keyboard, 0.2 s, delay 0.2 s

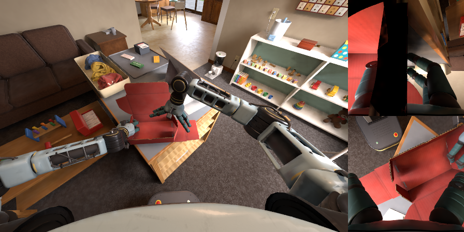R -19 476 321, -22 96 -16, -93 -16 34, 112, tips 18 -95 113, 19 95 113, -19 94 113, -19 -94 113. L -240 556 364, -4 63 78, -100 0 -5, 7, tips 19 9 131, 19 -14 130, -19 -14 130, -19 9 130. Base. Head -3 53. Camera 1415, 0 80 60, 100 0 0

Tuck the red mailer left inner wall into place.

R> d11 f5 s1 k3 e6 j3 L> x2
